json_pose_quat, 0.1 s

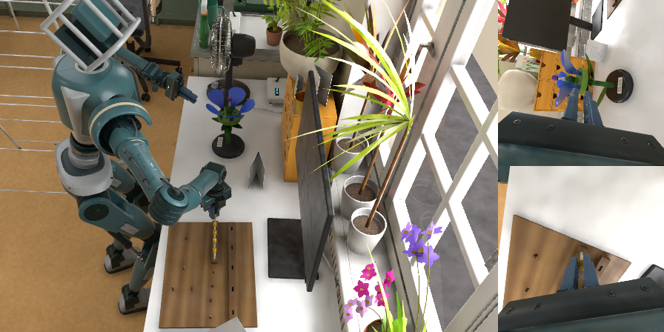R 288 -364 810, 0 0 -100, 98 21 0, 11. L 401 109 946, 54 -80 -24, -14 20 -97, 11. Base. Camera -127 -1315 2111, 35 61 -71, 89 -44 6
{"right": {"position": [0.288, -0.364, 0.810], "rotation": [0.001, -0.629, -0.777, 0.002], "gripper": 0.011}, "left": {"position": [0.401, 0.109, 0.946], "rotation": [0.180, -0.232, 0.753, -0.589], "gripper": 0.011}, "base": [0.000, 0.000, 0.000]}

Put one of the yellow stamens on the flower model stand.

{"right": {"position": [0.288, -0.364, 0.815], "gripper": 0.008}}
